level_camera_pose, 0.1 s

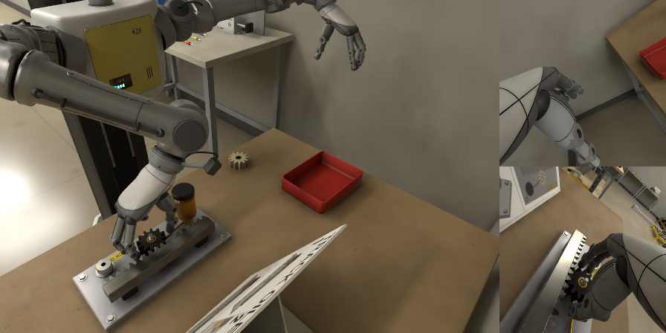R -181 490 409, 0 100 0, -74 0 -67, 63, tips 12 11 134, 26 91 135, 6 90 135, -11 43 71. L 254 331 945, 0 100 0, -80 0 60, 104, tips 9 10 133, 25 -112 135, 7 -113 135, -11 -113 131. Base. Camera 542, 1 61 79, 100 -1 0
R455622352500600500426500433063t500500500i500500500m500500500r500500500 L563583486500600500420500560104t500500500i500500500m500500500r500500500 B500500500

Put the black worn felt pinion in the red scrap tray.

R455622352500600500426500433059t501504500i499498500m500498500
